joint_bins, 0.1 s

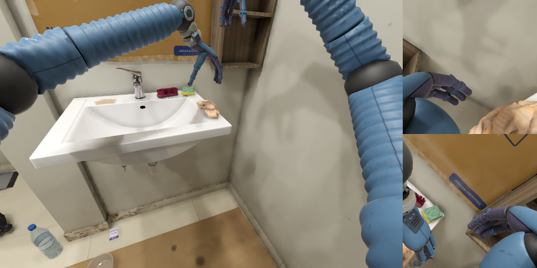R joints 116 49 -61 87 77 -105 33, 729 -388 1355, 0 0 -100, 100 0 0, 116, tips 15 -27 139, 23 111 142, 6 111 142, -11 112 137. L joints 111 -1 -79 64 106 -71 -13, 753 -303 1150, 1 2 -100, -18 98 2, 116, tips 15 27 139, 23 -111 142, 6 -111 142, -11 -112 137. Torso joints 258. Camera 128 -38 1323, 78 -33 -53, -36 -93 4

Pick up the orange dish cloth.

129 127 128 127 128 127 128 255 128 128 128 128 128 128 128 128 128 128 128 128 130 127 126 127 132 130 126 255 128 128 128 128 128 128 128 128 128 128 128 128 126
